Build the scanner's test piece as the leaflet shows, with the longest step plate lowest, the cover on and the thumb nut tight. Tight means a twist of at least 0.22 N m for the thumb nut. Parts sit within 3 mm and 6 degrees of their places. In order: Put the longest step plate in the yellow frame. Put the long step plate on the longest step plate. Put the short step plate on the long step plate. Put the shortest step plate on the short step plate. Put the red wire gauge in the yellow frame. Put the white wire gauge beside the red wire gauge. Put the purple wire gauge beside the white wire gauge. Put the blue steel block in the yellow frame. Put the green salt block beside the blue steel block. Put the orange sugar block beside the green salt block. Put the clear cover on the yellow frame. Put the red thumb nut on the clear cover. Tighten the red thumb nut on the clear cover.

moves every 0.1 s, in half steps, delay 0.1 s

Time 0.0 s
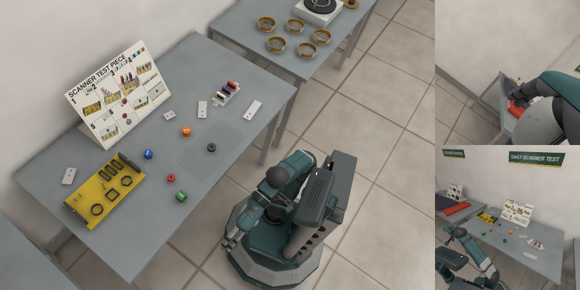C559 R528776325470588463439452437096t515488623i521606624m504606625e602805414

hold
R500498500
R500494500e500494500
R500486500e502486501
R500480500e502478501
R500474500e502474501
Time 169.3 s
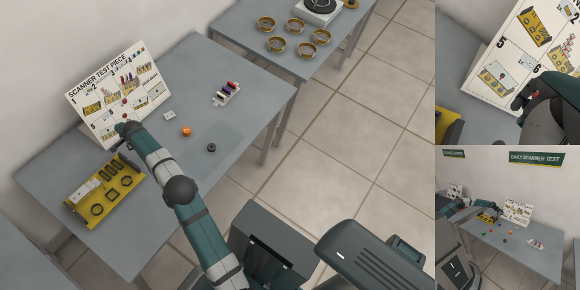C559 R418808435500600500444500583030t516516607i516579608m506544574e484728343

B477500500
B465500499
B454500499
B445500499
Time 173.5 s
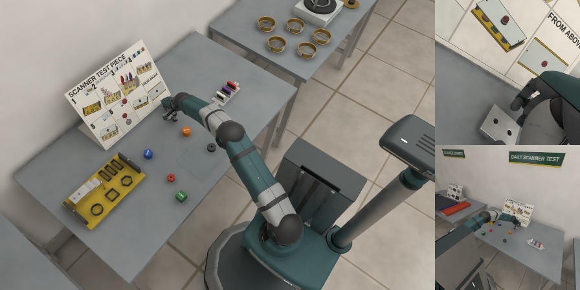C559 R457830488500600500444500583030t516516607i516579608m506544574e521740400

R500508500
R500506500
R499504502
R499502502
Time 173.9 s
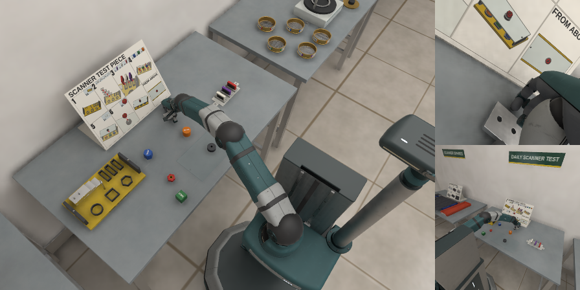C559 R457832488500600499444500583030t516516607i516579608m506544574e521741401

R500502500
R501502498
R500502500
R500504500
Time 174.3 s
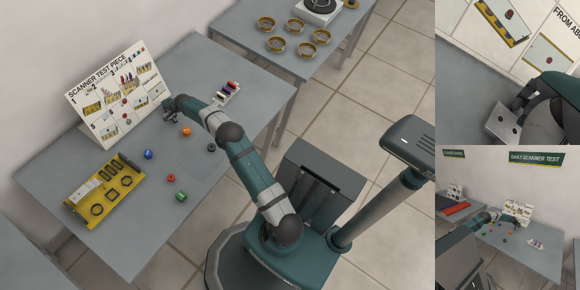C559 R457833488500600500444500583030t516516607i516579608m506544574e521741401

hold
R500500500
hold
Rt500499500i500499500
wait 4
Ri500501500
R501502498
R501504498
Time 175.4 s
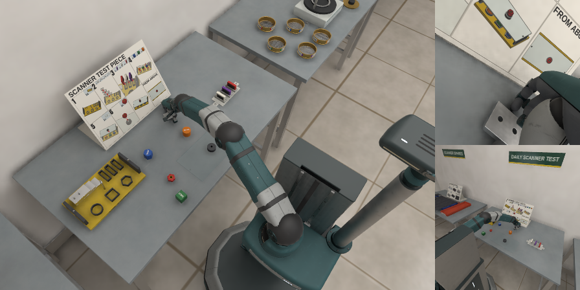C559 R457833488500600500444500583030t516516607i516578607m506544574e521742401

R500504500
hold
hold
Rt500505499i500495500
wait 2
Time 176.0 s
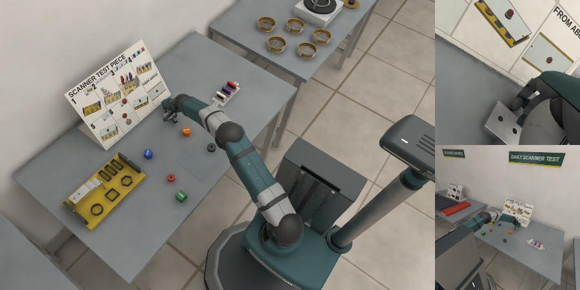C559 R457833488500600499444500583030t516516607i516578607m506544574e521742401

Rt501504500i501495500
hold
Rt501500500i500500501
Ri500499500m500500499
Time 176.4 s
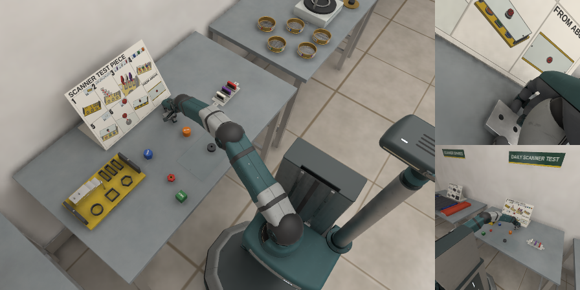C559 R457833489500600500445500583023t516521606i517573607m506544574e521742401

R501504498t500502499i500497499m500500497
hold
Rt500504500i501496500m500500497
Rt500503500m500500497
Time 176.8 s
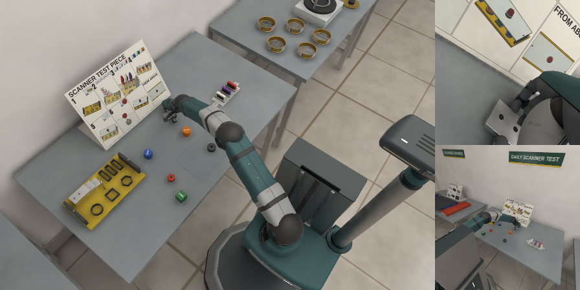C559 R457833488500600500445500583022t517521606i517572607m506544571e521742401

Rm500500497
Rt500504499m500500497
Ri500496499m500500497
R500502500
R500500500m500500497
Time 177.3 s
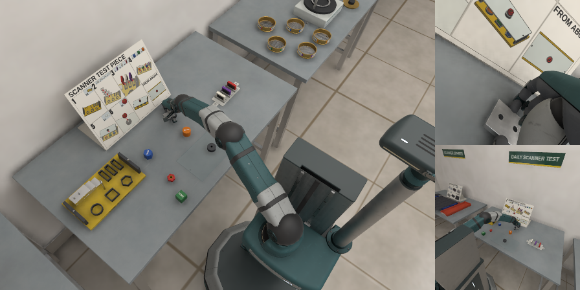C559 R457833488500600500445500583022t517521606i517572607m506544567e521742401

R500498500
R500496500
R500492500m500501499
R500490500
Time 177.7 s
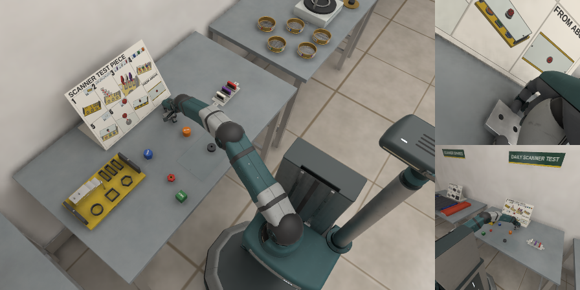C559 R457833488500600500444500583022t517521606i517572607m506544565e521741401

R500488500
R500486500
R500486500
R500486500
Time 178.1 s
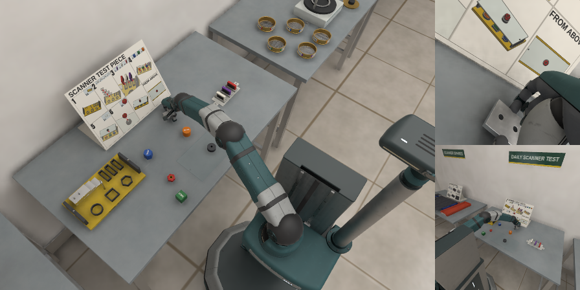C559 R457830488500600500444500583022t517521606i517572607m506545564e521740400

R500484500
R500484500
R498484499
R498484499
